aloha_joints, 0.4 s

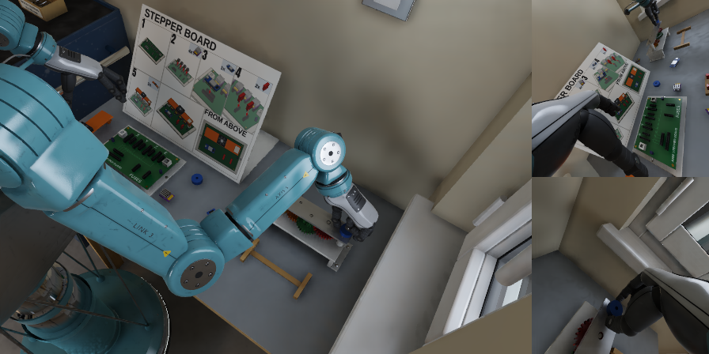R joints 5 26 35 95 -15 -99 69, 281 -637 118, 0 0 -100, -32 -95 0, 18, tips 15 24 124, 16 69 126, 7 44 71. L joints 39 20 -59 119 33 -80 18, 367 -15 180, 0 0 -100, -59 80 0, 96, tips 15 12 123, 21 -106 124, 4 -106 125. Torso joints 405. Base. Camera -120 -539 786, 57 12 -81, 31 -95 7
[0.675, 0.355, -1.022, 2.077, 0.575, -1.392, 0.315, 1.00, 0.015, 0.012, 0.123, 0.021, -0.106, 0.124, 0.004, -0.106, 0.125, 0.086, 0.455, 0.604, 1.655, -0.264, -1.735, 1.202, 0.18, 0.015, 0.024, 0.124, 0.016, 0.069, 0.126, 0.007, 0.044, 0.071, 0.405, 0.000, 0.000, 0.000]

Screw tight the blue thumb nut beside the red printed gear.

[0.675, 0.355, -1.021, 2.076, 0.575, -1.392, 0.315, 1.00, 0.015, 0.012, 0.123, 0.021, -0.106, 0.124, 0.004, -0.106, 0.125, 0.086, 0.455, 0.604, 1.654, -0.264, -1.735, 1.202, 0.03, -0.001, 0.034, 0.124, 0.031, 0.059, 0.125, 0.006, 0.044, 0.071, 0.405, 0.000, 0.000, 0.000]
